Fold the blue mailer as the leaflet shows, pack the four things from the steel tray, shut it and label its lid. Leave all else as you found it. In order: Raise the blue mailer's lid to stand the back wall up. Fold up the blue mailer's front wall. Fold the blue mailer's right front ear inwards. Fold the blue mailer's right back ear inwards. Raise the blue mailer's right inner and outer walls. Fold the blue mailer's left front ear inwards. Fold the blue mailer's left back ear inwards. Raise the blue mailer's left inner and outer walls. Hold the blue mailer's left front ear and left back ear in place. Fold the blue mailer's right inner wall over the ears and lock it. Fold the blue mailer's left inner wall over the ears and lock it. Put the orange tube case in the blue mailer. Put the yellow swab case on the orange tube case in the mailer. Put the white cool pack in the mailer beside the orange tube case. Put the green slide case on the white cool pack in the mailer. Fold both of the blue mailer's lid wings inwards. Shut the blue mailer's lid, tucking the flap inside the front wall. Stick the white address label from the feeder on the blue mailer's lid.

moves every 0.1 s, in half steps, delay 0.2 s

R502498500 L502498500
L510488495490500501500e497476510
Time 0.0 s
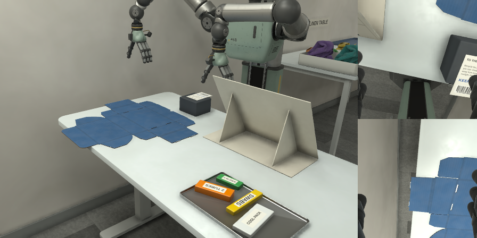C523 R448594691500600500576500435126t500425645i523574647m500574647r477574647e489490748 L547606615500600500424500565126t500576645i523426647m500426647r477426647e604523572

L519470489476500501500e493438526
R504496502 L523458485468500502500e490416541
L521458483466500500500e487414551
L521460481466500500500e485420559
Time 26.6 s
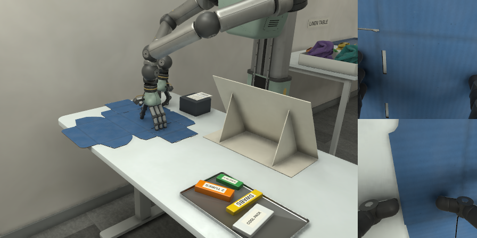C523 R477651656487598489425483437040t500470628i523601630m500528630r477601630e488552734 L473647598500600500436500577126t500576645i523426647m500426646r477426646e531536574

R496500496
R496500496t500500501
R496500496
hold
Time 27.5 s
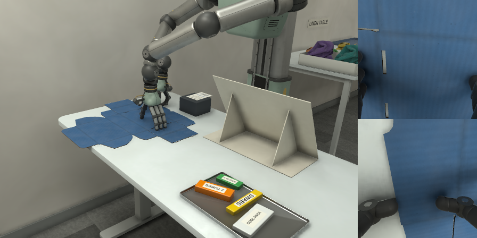C523 R477650655487599489425483437041t500469629i523601630m500528630r477601630e488552733 L473647598500600500436500576126t500576645i523426646m500426646r477426647e531536574

R496500496t500503500
R496500494
R496500494 Li500502501m500502500
Rt500504500
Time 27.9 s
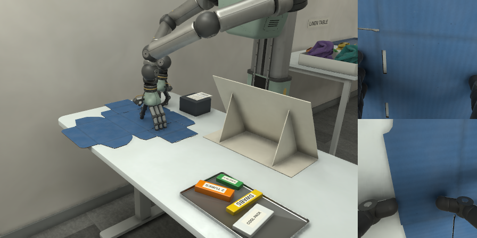C523 R476650655487599489425483437042t500469629i523601630m500528630r477601630e488553733 L473647598500600500436501576126t500576645i523426647m500426647r477426647e531536575

hold
Lm500502500r500502500
R502498500500500500500t500505499 Li500502500
R502498498
R500496496
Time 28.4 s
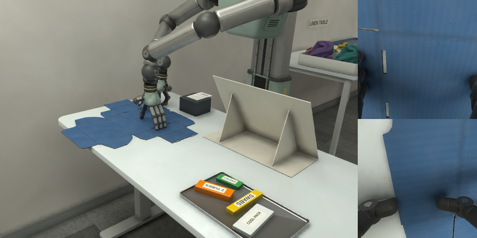C523 R476650655487599489425483436042t500469630i523601630m500528630r477601630e488553733 L473647598500600500435501576126t500576645i523426647m500426647r477426647e531536574

R498494494
R498490494 Lr500502501
R498488494 Lm500502501
R498488492t500504498
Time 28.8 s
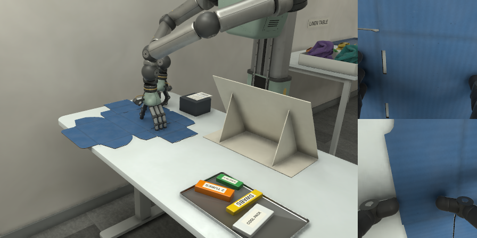C523 R476650655487599490425483436040t500470630i523601630m500528630r477601630e487552733 L473647598500600500435500576126t500576645i523426646m500426646r477426646e531536574

R498488492
R500488494t500503498 Li500502501
R502492498t500499500
Rt500497500
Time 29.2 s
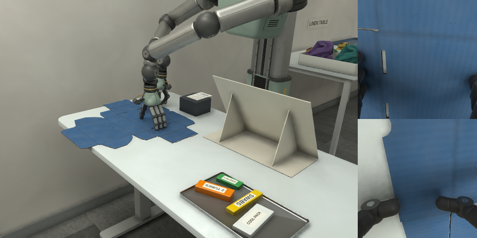C523 R475648654487599489425483436038t500472629i523601630m500528630r477601630e487552732 L473647598500600500435500576126t500575645i523426646m500426646r477426646e531536574

Rt500497501
hold
hold
L506510500m500502501
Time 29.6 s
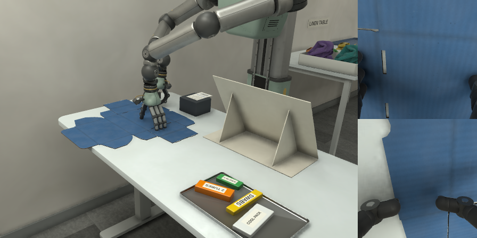C523 R475647654487599489425483437039t500472628i523601630m500528630r477601630e487552732 L473647598500600500435500576126t500575645i523426646m500426646r477426646e531536574

L506514500m500502502
L506516500
Li500502502r500502502
R500498498 L506518500
Lt500497501m500503501
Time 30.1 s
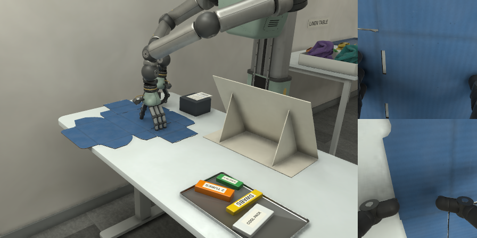C523 R476647654487599489425483437040t500471629i523601630m500528630r477601630e487552732 L472647598500600500435500576126t500575645i523426646m500425647r477426646e531536575

L508520500i500503501
Lt500498501m500504501r500503501
L508518500i500504501
hold
Li500503501
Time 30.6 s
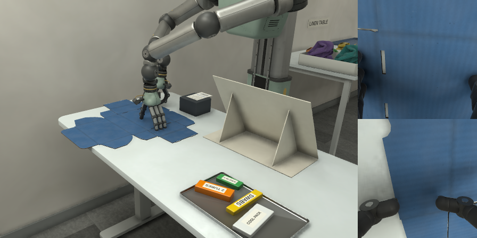C523 R476647654487599489425483437040t500470629i523601630m500528630r477601630e487552732 L472647598500600499435501576126t500576645i523426647m500426647r477426647e531537575

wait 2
R508500498
R518502493502500498500 Lr500503500
R525506489504500494500
R525508487506500494500 Li500503500
R523512489506498496500
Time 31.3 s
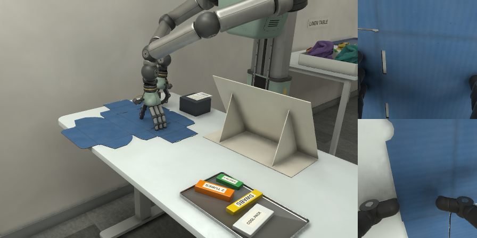C523 R477647653488599490425484436040t500470629i523601630m500528630r477601630e487553731 L473647598500600499435501576126t500576645i523426647m500426647r477426647e531536575

R521516489
R516514491502500498500 Li500503501m500504501
R508506496 Lt500496502
hold
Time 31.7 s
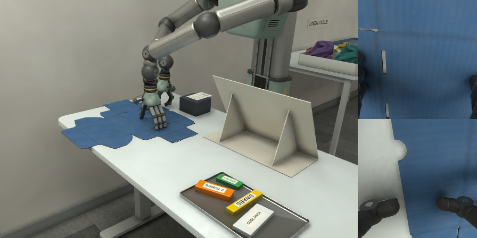C523 R482650651491599493425488435040t500470629i523601630m500528630r477601630e486556727 L473648598500600499435500576126t500576645i523426646m500426647r477426646e531536575

Li500503502
Lr500503502
R500500498
R500502498 Lr500503502
R500504498
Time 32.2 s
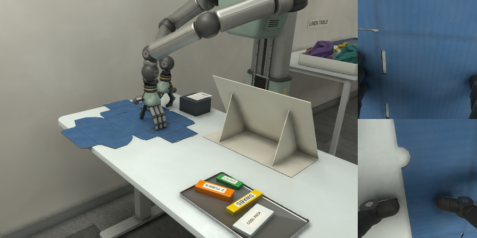C523 R483651650492599493424489435040t500470629i523601630m500528630r477601630e487557726 L473648598500600500435500576126t500576645i523426646m500426646r477426646e531536575

hold
R500504500 Lm500504502
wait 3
Lt500496501
hold
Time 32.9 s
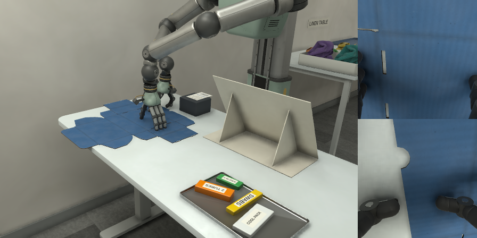C523 R483651650492599493424490435040t500471628i523601630m500528630r477601630e487557726 L473647598500600500435500576126t500576645i523426647m500426647r477426647e531537575

hold
Rt500499502
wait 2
R500504498 L506520500t500496502i500504502
R498504498t500499502
R496502496
R494504494t500499502
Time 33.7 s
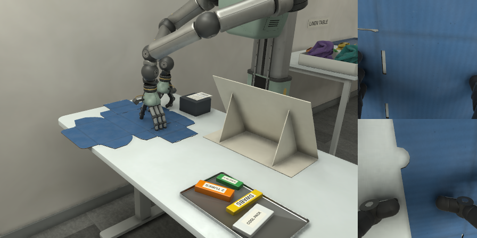C523 R483651650492599494424490435040t500471629i523601630m500528630r477601630e487557726 L472648598500600499435501576126t500576644i523426647m500426647r477426647e531537576

R494504494
R496502494 Lt500496502i500504501
R496502494 Lm500505502r500504501
R496504494
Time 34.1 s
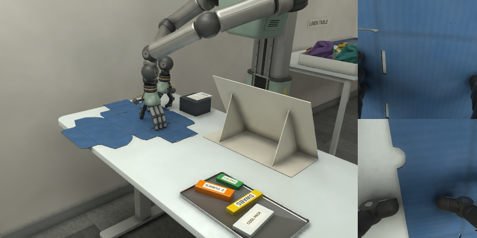C523 R482651649492599494424490435041t500470629i523601630m500528630r477601630e486558725 L472648598500600499435501576126t500576645i523426647m500426647r477426647e531537576

R496504494
L506518502
hold
hold
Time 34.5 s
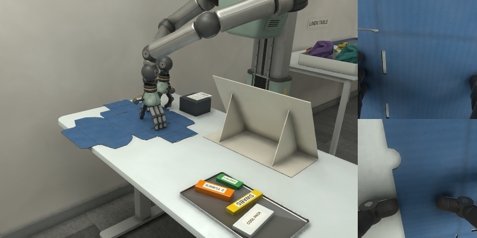C523 R481651649492599494424490435041t500470629i523601630m500528630r477601630e486558724 L473648598500600499435501576126t500576645i523426646m500426647r477426646e531537576

hold
R498502498t500501500
R496502496 Lt500495502r500503502
R494504494
hold
Rt500503500 Lr500504502
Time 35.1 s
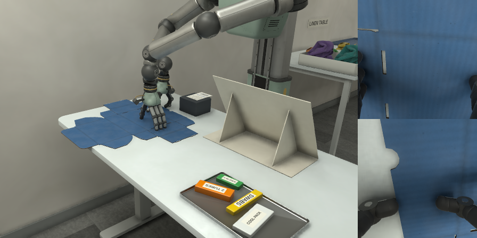C523 R481651648492599494424490435041t500469629i523601630m500528630r477601630e486558724 L473648598500600499435501576126t500576645i523426646m500426647r477426646e531537575

R496502496
Li500504502
Rt500504500
Rt500505500
hold
Rt500506500 Lr500504501
R494500494
R494498494t500506500
R494496494
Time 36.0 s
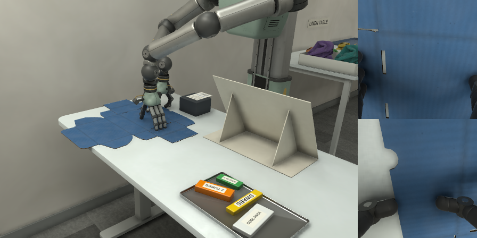C523 R481651648492600494424490435042t500469629i523601630m500528630r477601630e486558723 L472647598500600499435501576126t500576645i523426647m500426647r477426647e531537576

R496494494t500507499
R496492494
R496492494
R494492494t500507497 Lr500505502
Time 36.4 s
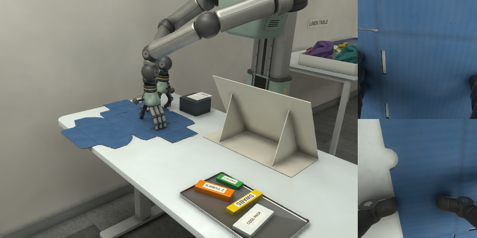C523 R481650648492599494425490435042t500469631i523601630m500528630r477601630e486558723 L472647598500600499435501576126t500576645i523426647m500426647r477426646e531537575

R494492494
Rt500508496
R496494494
Rt500508496
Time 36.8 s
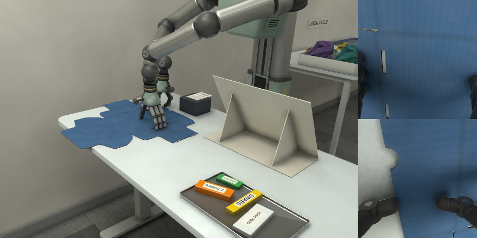C523 R481649648492599494425490435041t500469631i523601630m500528630r477601630e485557724 L472647598500600499435501576126t500576645i523426647m500426647r477426646e531537575

R496496492t500507496 Li500504501
Rt500507496
R496496492t500507496
R496492492t500507496
R494488492t500507496
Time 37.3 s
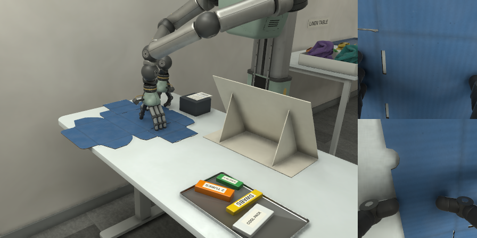C523 R481649648492599494425490435040t500470630i523601630m500528630r477601630e485557724 L472647598500600499435501576126t500576645i523426647m500426647r477426646e531537575

R493484490
R493484490
R493484490
R494484494t500503498
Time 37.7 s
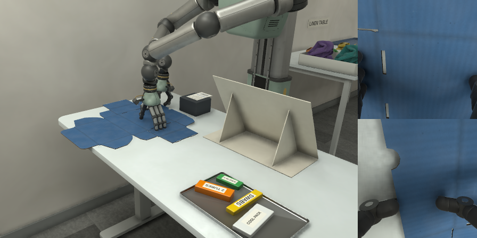C523 R480648648492599494425490435040t500470629i523601630m500528630r477601630e485557724 L472647598500600499435501576126t500576645i523426646m500426647r477426647e531537575

R498486496t500497502
R498488496t500495503 Lt500495503
Li500504502
R500498498
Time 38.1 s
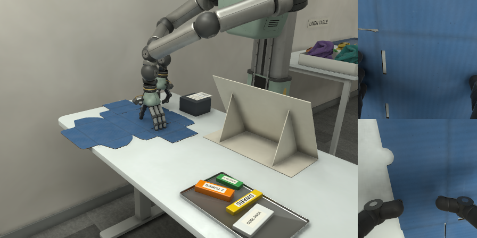C523 R479644647492599493424489435035t500475626i523601630m500528630r477601630e484556723 L472647598500600499435501576126t500576645i523426646m500426647r477426647e531537575

L508520502
Rt500499500 Lt500495502
R500498500 L508514502
R500494496498498502500 L508500502t500495501
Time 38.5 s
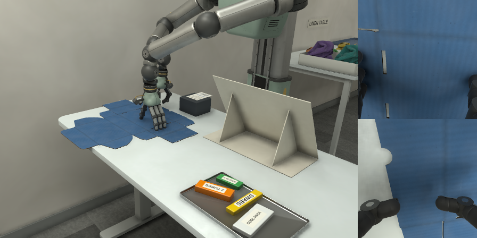C523 R479644646491599493424489435039t500471629i523601630m500528630r477601630e484556722 L472647598500600500435500576126t500576646i523426647m500426647r477426647e531536575

R500492494496498504500 L508488502
R502490494494498504500 L506474502r500503501
R502488494494498504500 L504466496500494500500t500500499i500499499m500499499r500498499
R502488494496498504500 L503470488504480502500t500504499i500497499m500497499r500496499
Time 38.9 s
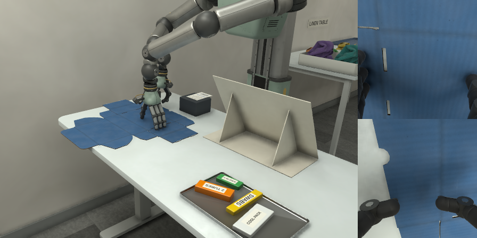C523 R478643646490599492425487435040t500471629i523601630m500528630r477601630e484556723 L473646598500600500435500576125t500572646i523429648m500429648r477429648e531535573

R502490492496498506500 L501478480506468502500t500505498m500496498
R502490492494498506500 L501482476506464502500m500497499r500498499
R502490494494498504500 L499482476504464502500
R500490496496498504500 L499482474504464502500
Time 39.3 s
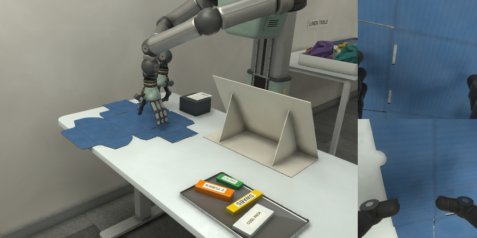C523 R478640644487598487427482434040t500471629i523601630m500528630r477601630e484555725 L472640595499600503423498564126t500574645i523427647m500427647r477426647e532532566

R502490494496496504500 L497482476506462502500
R502490492496496504500 L497480476506462502500
R502490492494498504500 L497480476506464502500
R502490494494498504500 L497480478506464504500
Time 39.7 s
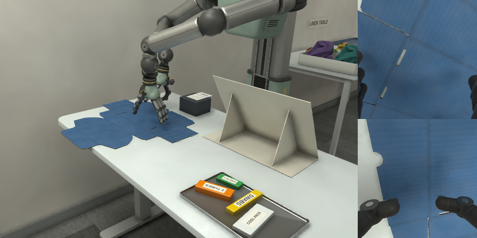C523 R478638643484597484429477433040t500471629i523601630m500528630r477601630e485554727 L471636590497600506408495539126t500575645i523426647m500426647r477427647e534532559

R502488494496498504500 L497480478504462504500
R500488494496498504500 L499482478504464502500
R500488492494498504500 L499484476506464502500
R500490492494498504500 L499484478506464502500
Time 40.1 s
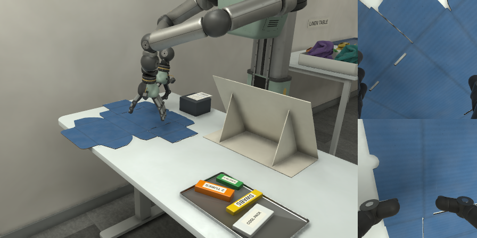C523 R477636641481596480431473433040t500471629i523601630m500528630r477601630e485553729 L470632585492599508401491512126t500575645i523426647m500426647r477426647e537532552

R502490494496498504500 L499482478506464502500
R502490494496498504500 L499482478506464502500
R502490494496498504500 L499482476504464502500
R500488494496498504500 L499482476504464502500
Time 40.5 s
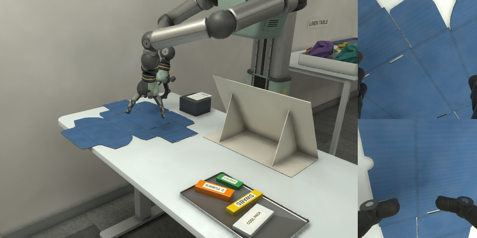C523 R477634640479595476433468433040t500471629i523601630m500528630r477601630e486552730 L469628580489599510402491484126t500575645i523426647m500426647r477426647e540532547

R500488494494496504500 L497480478506462504500
R500490494494496504500 L499482478506464504500
R502492494496498506500 L499482478504464502500
R502492494496498506500 L499482478504464502500
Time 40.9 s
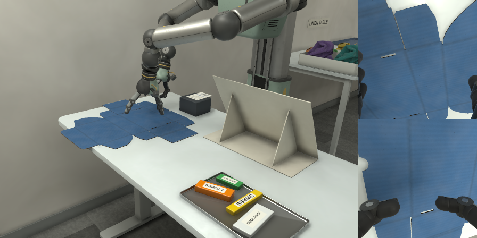C523 R476632638477593472435464433040t500471629i523601630m500528630r477601630e486551732 L467624575484598510411490456126t500575645i523426647m500426647r477426647e544533541

R502492494496498504500 L499484480504470502500
L501492490502484502500
hold
hold
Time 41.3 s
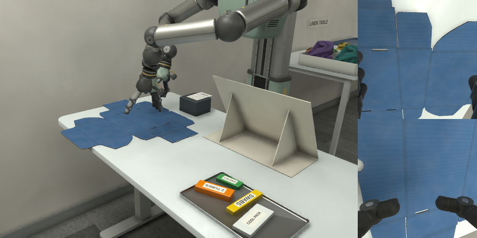C523 R476631637474592470438460433040t500471629i523601630m500528630r477601630e487550734 L467621571481598509424491436126t500575645i523426647m500426647r477426647e547533538

hold
hold
R504498500
R506498500
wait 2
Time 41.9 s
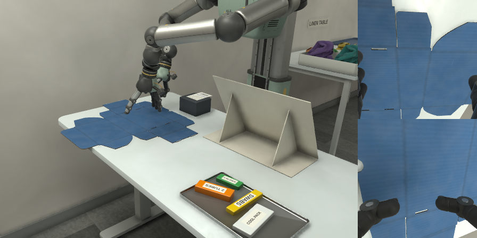C523 R476631637474592470438460433040t500471629i523601630m500528630r477601630e487550734 L467621571480598509424490435126t500575645i523426647m500426647r477426647e547534538

R502500500
hold
R502498500498500500500 L502498494502494500500
R502494496496498502500 L501496480508482502500
R502490494496498504500 L498496466512470503500
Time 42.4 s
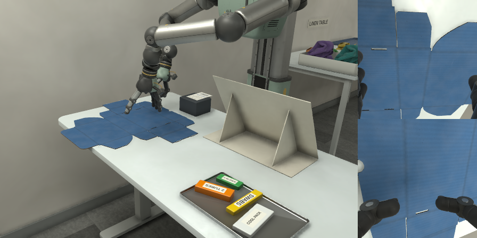C523 R476631637474592470438460433040t500471629i523601630m500528630r477601630e487550734 L467621571480598509424490435126t500575645i523426647m500426647r477426647e547534538

R502490492496498504500 L498498460514466505500
R500490492496498504500 L498498458514466505500
R500490494496498504500 L497498456514466505500
R500488494494498504500 L497496456514466505500
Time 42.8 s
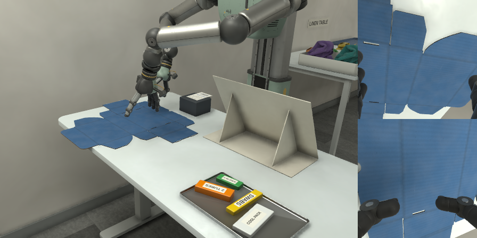C523 R476629636472590467439457433040t500471629i523601630m500528630r477601630e488550736 L466621565476596512439495421126t500575645i523426647m500426647r477426647e551535534

R500488494494496504500 L500496458514466505500
R500488494494496504500 L498494460514466505500
R500488496496498504500 L500496458514466505500
R502490496496498504500 L500494458514466505500
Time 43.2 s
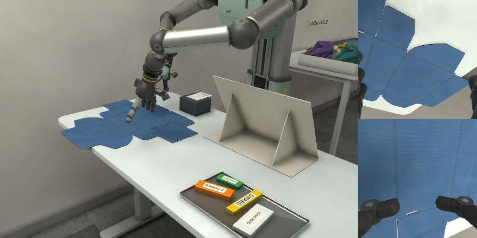C523 R475627634470588463442453434040t500471629i523601630m500528630r477601630e488549737 L464620555469594515461502408126t500575645i523426647m500426647r477426647e557538529

R502488494494498506500 L498494458514464505500
R502488494494498506500 L498496460514466505500
R502490494496498504500 L498496462514468505500
R502490494496498504500 L498498460514466505500
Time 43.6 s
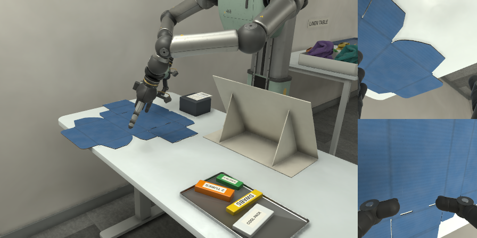C523 R475625633468586459445448434040t500471629i523601630m500528630r477601630e489548739 L463620546462591516487512402126t500575645i523426647m500426647r477426647e564541525

R500490494494498504500 L496496460512464507500
R500488494494498504500 L498496460512466505500
R502488496496498504500 L500496462514468505500
R502490496496498504500 L500498460514466505500
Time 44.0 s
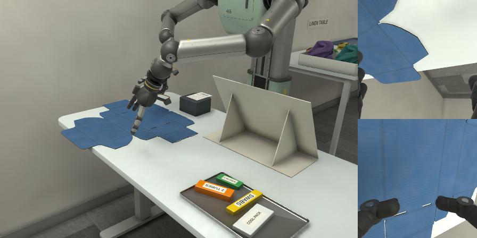C523 R475623632466583456448444436040t500471629i523601630m500528630r477601630e490547741 L462619537454588514512522403126t500575645i523426647m500426647r477426647e569544523

R500492494494496504500 L500498462514466505500
R500490494494496504500 L498496462514466505500
R502490494496498504500 L498498460514466505500
R502490494496498504500 L496498462514466505500
